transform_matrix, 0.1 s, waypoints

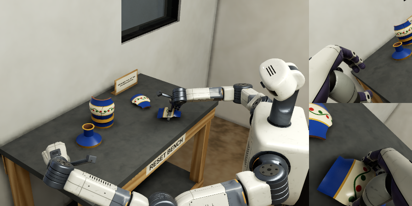R 522 -563 868, 18 -8 -98, 10 -99 10, 84, tips 16 -8 124, 21 90 125, 4 93 125, -13 95 121, -28 89 109. L 754 221 1084, 16 -53 -83, -56 64 -52, 44, tips 15 -17 124, 24 -76 126, 6 -77 126, -10 -40 66, -21 -39 60. Base. Camera 253 1112 1879, 18 -85 -49, -97 -23 4
right matrix: 0.977 0.105 0.184 0.522 0.121 -0.990 -0.077 -0.563 0.174 0.097 -0.980 0.868; gripper: 0.084; thumb: 0.016 -0.008 0.124; index: 0.021 0.090 0.125; middle: 0.004 0.093 0.125; ring: -0.013 0.095 0.121; little: -0.028 0.089 0.109
left matrix: -0.810 -0.563 0.164 0.754 -0.554 0.643 -0.529 0.221 0.192 -0.519 -0.833 1.084; gripper: 0.044; thumb: 0.015 -0.017 0.124; index: 0.024 -0.076 0.126; middle: 0.006 -0.077 0.126; ring: -0.010 -0.040 0.066; little: -0.021 -0.039 0.060
base: 0.000 0.000 0.000

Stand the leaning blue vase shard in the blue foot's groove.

right matrix: 0.978 0.101 0.180 0.522 0.119 -0.989 -0.091 -0.564 0.169 0.111 -0.979 0.869; gripper: 0.068; thumb: 0.016 0.012 0.127; index: 0.021 0.080 0.126; middle: 0.004 0.087 0.125; ring: -0.013 0.092 0.122; little: -0.028 0.088 0.109
left matrix: -0.805 -0.572 0.159 0.754 -0.559 0.638 -0.530 0.220 0.202 -0.516 -0.833 1.084; little: -0.022 -0.039 0.059
